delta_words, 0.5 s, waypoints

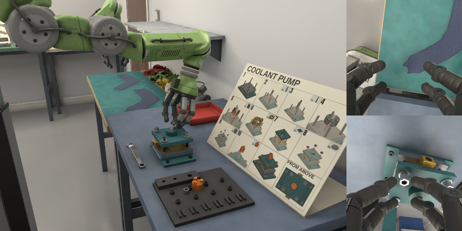R 0 383 892, -30 93 -22, 60 0 -80, 19, tips 19 -18 146, 18 17 146, -18 17 146, -18 -18 146. L -281 312 1435, 0 100 0, 86 0 51, 55, tips 19 35 146, 18 -36 146, -18 -35 147, -18 35 146. Base. Camera 481, 0 38 93, 100 1 0

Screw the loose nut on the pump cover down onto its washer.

R away 1 cw 7 close 8t500504500i500496500m500495500r500505500 L right 1t500500500i500499500m500500500r500500500 B500500500
